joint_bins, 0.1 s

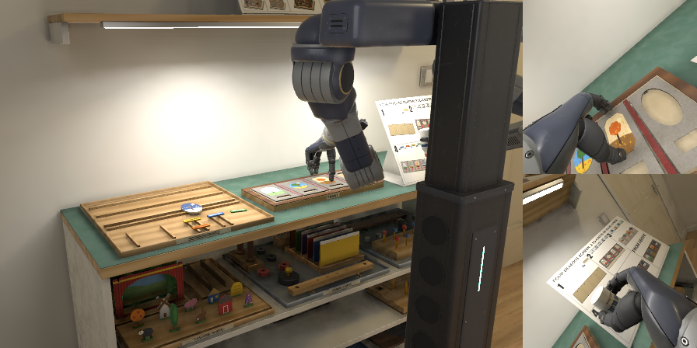R joints -24 -65 48 116 12 13 114, 326 -422 1004, 89 39 -22, 40 -91 0, 33, tips 15 22 124, 23 69 125, 6 70 125, -10 42 57, -22 41 53. L joints -66 43 36 66 -43 -70 33, 506 -144 886, 0 0 -100, -100 4 0, 76, tips 15 -1 124, 24 -92 125, 6 -92 125, -10 -40 66, -21 -39 60. Torso joints 627. Base. Camera -711 851 1337, 82 -51 -28, -53 -85 -1

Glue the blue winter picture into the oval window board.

128 128 128 128 128 128 128 47 128 128 128 128 128 128 128 128 128 128 128 128 128 128 128 128 128 128 128 128 128 128 178 128 122 128 128 135 128 128 135 128 128 128 128 128 128 128 128 128 128 128
